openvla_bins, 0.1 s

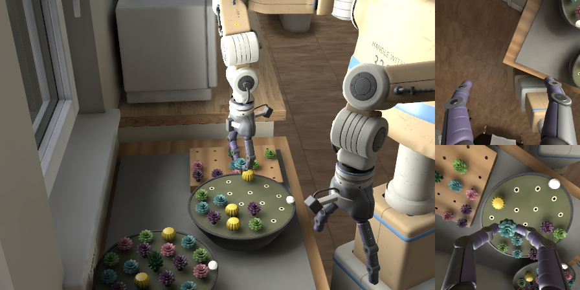R 61 43 1464, 1 85 53, 46 46 -76, 26, tips 0 -22 145, 0 21 146. L 221 181 1000, 2 85 53, -47 -46 76, 126, tips 0 75 146, 0 -74 147. Base. Camera 982, -2 -85 -53

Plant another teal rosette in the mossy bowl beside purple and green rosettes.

136 135 115 129 132 131 23 128 128 128 128 128 128 128 128 128 128 128 128 255 128 128 128 128 128 128 128 128 128
